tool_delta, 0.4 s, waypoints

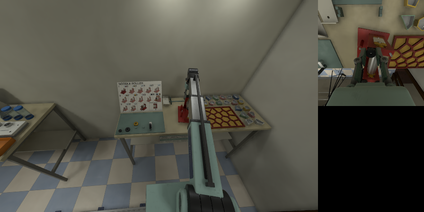R 264 619 783, 0 100 0, 100 0 10, 25. Base. Camera 791, 0 69 72, 100 0 0

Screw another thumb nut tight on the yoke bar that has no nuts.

R500500501500500500510 B500500500
